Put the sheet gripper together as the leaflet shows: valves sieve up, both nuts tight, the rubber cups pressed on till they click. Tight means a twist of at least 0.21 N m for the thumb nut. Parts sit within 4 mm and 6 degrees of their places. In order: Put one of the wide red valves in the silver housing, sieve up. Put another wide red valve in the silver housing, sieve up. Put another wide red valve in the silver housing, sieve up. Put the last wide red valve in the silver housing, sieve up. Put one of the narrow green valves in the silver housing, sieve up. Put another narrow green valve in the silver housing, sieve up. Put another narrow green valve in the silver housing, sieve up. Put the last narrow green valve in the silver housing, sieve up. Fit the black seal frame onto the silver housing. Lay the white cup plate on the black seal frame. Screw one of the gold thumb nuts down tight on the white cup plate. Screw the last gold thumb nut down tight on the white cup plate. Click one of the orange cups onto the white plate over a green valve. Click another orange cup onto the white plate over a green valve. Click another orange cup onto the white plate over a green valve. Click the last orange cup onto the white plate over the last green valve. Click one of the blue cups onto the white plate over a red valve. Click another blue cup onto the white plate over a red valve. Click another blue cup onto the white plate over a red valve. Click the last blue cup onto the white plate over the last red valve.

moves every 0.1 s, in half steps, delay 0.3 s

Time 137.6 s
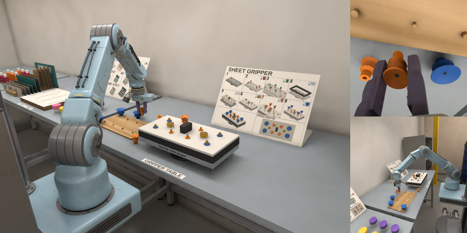C521 R449613562500600500404500529024e438517494

R546472410497516501500
R547482409500514500500
R547486409500514500500
R547488409498514499500
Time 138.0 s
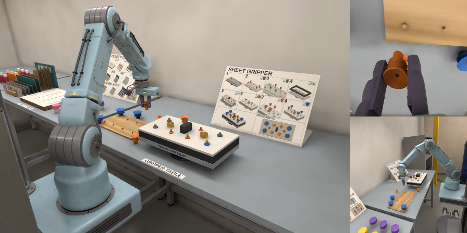C521 R458600544500600500410500543024e439503481

R549490410498516499500
R549492410500516500500
R547492409499514502500
R548490407499512502500
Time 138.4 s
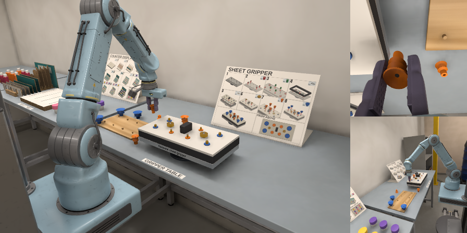C521 R468597524500600500415500552024e442494468

R549492410500512500500
R549496410498512499500
R545500412498514499500
R535510434500514500500
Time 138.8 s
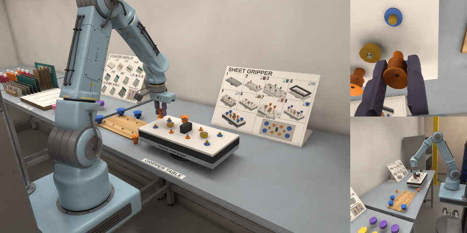C521 R478595506499600500420499560024e445488456

R521520459500514500500
R511516481
hold
hold
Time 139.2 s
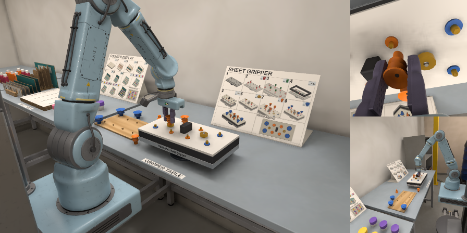C521 R487596487500600500428499569024e447486447

hold
hold
R499504497504500505500
R499506497509500511500
R501508498
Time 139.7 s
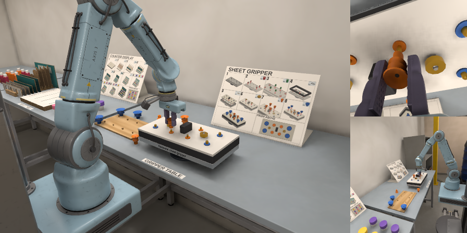C521 R488597486500600500429500570024e448486447

R501508498503500502500
R499506502
R499504502
R499506502
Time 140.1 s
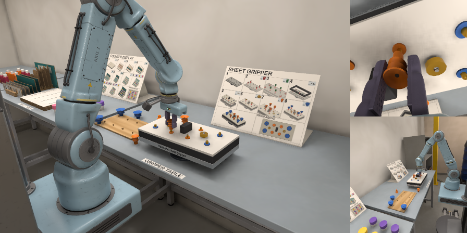C521 R488599485495600505429493570024e451486447

R500508500
R500510500
hold
R500510500500500500504
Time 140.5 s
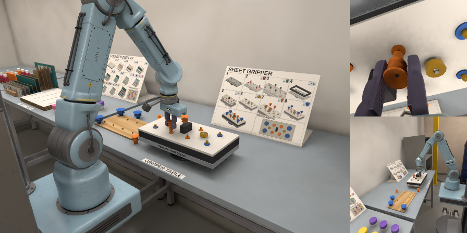C521 R488599485495600505429493570024e451486447

hold
R501502498498500499490
R502502497498500499490
R502502497500502500490
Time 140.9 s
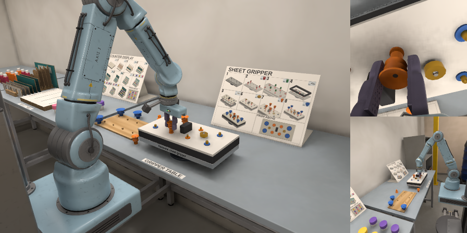C521 R487601486495600505429493570028e452487447

hold
hold
R501508498
R500514500
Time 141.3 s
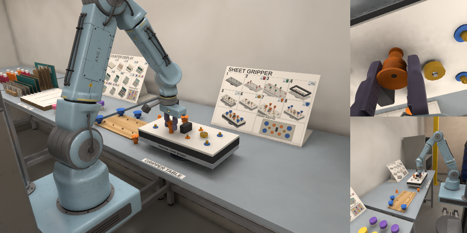C521 R487601486495600506430492571030e452487448

R500518500
R500520500
R501520498
hold
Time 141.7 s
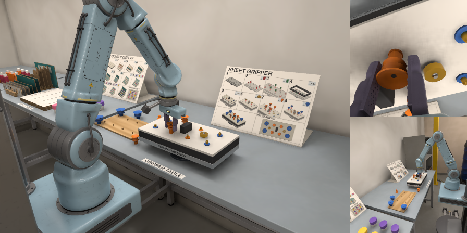C521 R487601486496600505430493571031e452487448

R501508498
R501496498
R501494498501500503500
hold
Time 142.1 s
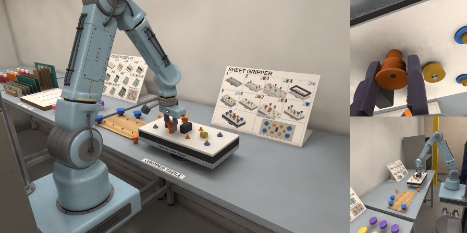C521 R487602486496600505430494571032e452487449

hold
R501496498502500501510
hold
R499496502
R497494505500500500500
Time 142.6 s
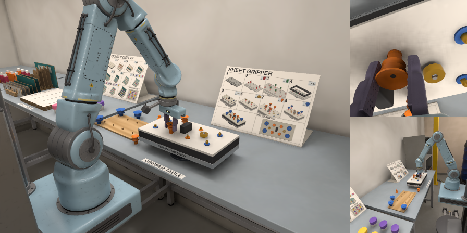C521 R487602486495600504430493571032e452487449

R496472502500498500500
R493446503500494500500
R477426509496474502500
R454422517491452503500
